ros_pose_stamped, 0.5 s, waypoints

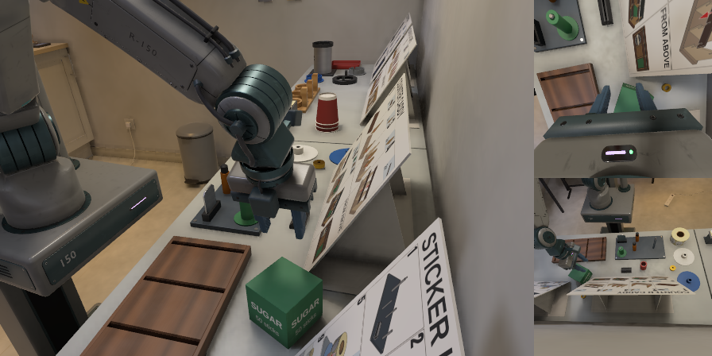R 568 23 895, -1 29 -96, 100 3 0, 46. Camera 745 -404 1235, -37 80 -48, 92 38 -6
pose: {position: {x: 0.5684, y: 0.0232, z: 0.8948}, orientation: {x: -0.690, y: -0.709, z: -0.103, w: 0.105}}
gripper: {position: 0.0459}

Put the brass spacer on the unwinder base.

pose: {position: {x: 0.6154, y: 0.0044, z: 0.8903}, orientation: {x: -0.702, y: -0.698, z: -0.102, w: 0.103}}
